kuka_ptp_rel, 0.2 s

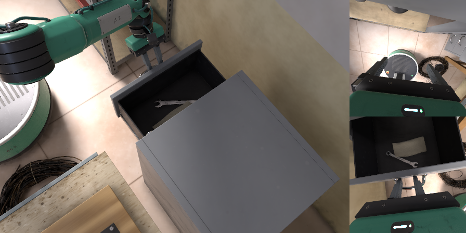R joints -49 132 25 92 91 -73 121, 603 -543 138, 0 -47 -88, -100 0 0, 31. L joints 123 14 -91 90 -58 96 -102, 500 -27 385, 0 0 -100, 0 -100 0, 110. Torso joints 314. Camera 307 -958 1035, 25 25 -94, 80 -60 6

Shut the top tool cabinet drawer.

R: PTP_REL {A1 0.39, A2 -2.28, A3 -1.17, A4 -2.82, A5 -0.76, A6 0.84, A7 -4.18}
R: GRIP(30.5)
